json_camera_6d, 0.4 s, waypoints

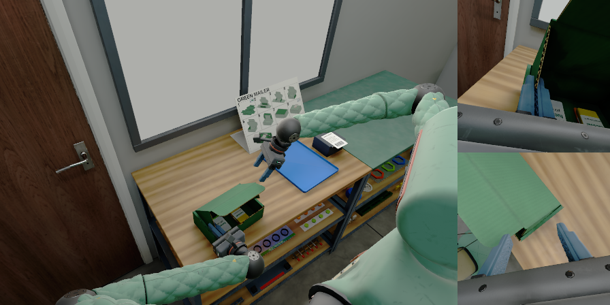R 118 72 1107, -42 71 56, -20 -68 71, 68. L -60 272 1072, -63 -44 63, 77 -44 46, 2. Base. Camera 1022, 0 -75 -66
{"right": {"position": [0.118, 0.072, 1.107], "rotation": [-0.885, -0.186, -0.427, -0.199, -0.678, 0.707], "gripper": 0.068}, "left": {"position": [-0.060, 0.272, 1.072], "rotation": [-0.076, -0.780, -0.621, 0.769, -0.442, 0.462], "gripper": 0.002}, "base": [0.000, 0.000, 0.000]}

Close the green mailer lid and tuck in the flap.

{"right": {"position": [0.050, 0.114, 1.056], "rotation": [-0.863, 0.243, -0.442, -0.504, -0.461, 0.730], "gripper": 0.068}, "left": {"position": [-0.061, 0.272, 1.073], "rotation": [-0.076, -0.776, -0.626, 0.769, -0.445, 0.459], "gripper": 0.000}, "base": [0.000, 0.000, -0.001]}
